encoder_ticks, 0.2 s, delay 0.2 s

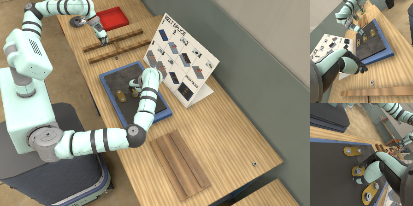R joints 96 45 -69 81 150 -91 -41, 519 -36 910, 0 0 -100, -51 86 -1, 19, tips 12 18 104, 13 61 106, 5 37 62. L joints 72 96 -42 112 144 -78 -6, 471 271 1004, -1 1 -100, -42 91 1, 0, tips 11 -49 99, 17 -33 102, 4 -37 102. Torso joints 158. Base. Camera 290 -717 1887, 25 50 -83, 90 -44 0
3135,2560,1258,2970,3759,1014,1581,19,12,18,104,13,61,106,5,37,62,2872,3136,1573,3323,3688,1155,1974,0,11,-49,99,17,-33,102,4,-37,102,158,0,0,2048

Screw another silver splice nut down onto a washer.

3138,2488,1282,2868,3856,815,1491,19,13,18,104,13,61,106,5,37,62,2871,3135,1572,3323,3687,1156,1974,0,14,-49,98,16,-31,101,4,-37,102,159,0,0,2048
